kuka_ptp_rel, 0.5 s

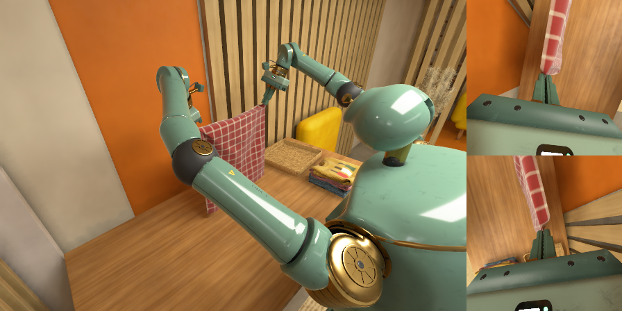R joints 129 25 -84 42 -111 119 -110, 663 -218 1199, 25 38 -89, 96 0 27, 2. L joints 134 22 -100 50 -94 106 -96, 663 163 1179, 26 -31 -91, -96 0 -28, 2. Torso joints 229. Base. Camera 38 505 1477, 67 -55 -50, -66 -74 -6

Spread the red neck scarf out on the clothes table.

R: PTP_REL {A1 -5.20, A2 13.92, A3 6.53, A4 30.81, A5 -1.91, A6 -1.71, A7 17.78}
R: GRIP(0.1)
L: PTP_REL {A1 0.79, A2 11.52, A3 1.47, A4 26.28, A5 -1.19, A6 -4.29, A7 16.00}
L: GRIP(0.4)
